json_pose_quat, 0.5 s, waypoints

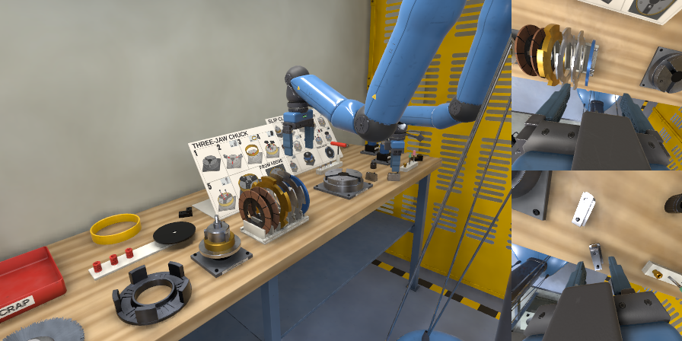R 424 -399 61, 0 0 -100, 53 -85 0, 44. L 518 114 250, 0 0 -100, 0 -100 0, 94. Base. Camera -146 899 533, 71 -63 -33, -68 -73 -7
{"right": {"position": [0.424, -0.399, 0.061], "rotation": [0.001, -0.961, -0.276, -0.001], "gripper": 0.044}, "left": {"position": [0.518, 0.114, 0.250], "rotation": [0.000, 1.000, 0.000, 0.000], "gripper": 0.094}, "base": [0.000, 0.000, 0.000]}

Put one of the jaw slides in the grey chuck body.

{"right": {"position": [0.423, -0.399, 0.037], "rotation": [0.001, -0.961, -0.276, 0.000]}, "left": {"position": [0.519, 0.114, 0.249]}}
